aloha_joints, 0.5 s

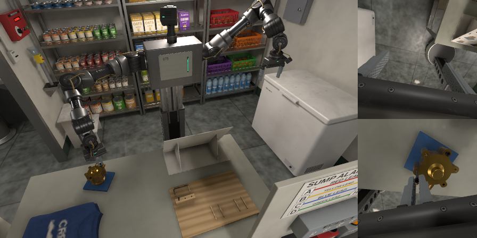R joints 94 64 -123 86 -60 3 -86, 461 -552 160, 0 0 -100, 32 -95 0, 9. L joints -6 131 3 115 -66 35 126, 371 518 482, 0 0 -100, 0 -100 0, 110. Torso joints 940. Base. Camera 1245 -260 1023, -76 18 -63, 26 97 -4
[-0.104, 2.293, 0.060, 2.004, -1.158, 0.609, 2.197, 1.00, 1.632, 1.120, -2.151, 1.506, -1.048, 0.059, -1.506, 0.08, 0.940, 0.000, 0.000, 0.000]

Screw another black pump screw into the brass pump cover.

[-0.104, 2.293, 0.060, 2.004, -1.158, 0.609, 2.197, 1.00, 1.598, 1.110, -2.151, 1.490, -1.017, 0.054, -1.508, 0.00, 0.940, 0.000, 0.000, -0.001]
